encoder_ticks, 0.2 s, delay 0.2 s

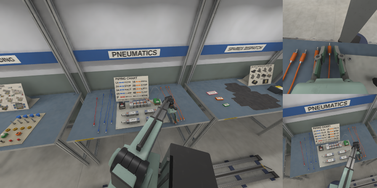R joints 103 75 133 145 -37 -114 -47, -203 -539 19, -40 69 -60, 86 50 0, 25. Torso joints 713. Base. Camera -22 89 852, 20 -74 -65, -96 -27 0
3221,2905,133,145,1628,751,1516,25,713,0,0,2048

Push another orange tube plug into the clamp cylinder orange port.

3223,2902,133,145,1627,754,1517,15,712,0,0,2048
